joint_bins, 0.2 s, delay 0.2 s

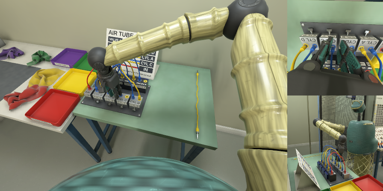R joints 108 11 74 111 95 78 -53, 589 157 932, 14 -8 -99, 48 88 0, 24. Torso joints 602. Camera 128 1 1447, 65 1 -76, 2 -100 0

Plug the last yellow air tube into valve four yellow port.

131 126 135 137 136 130 142 54 127
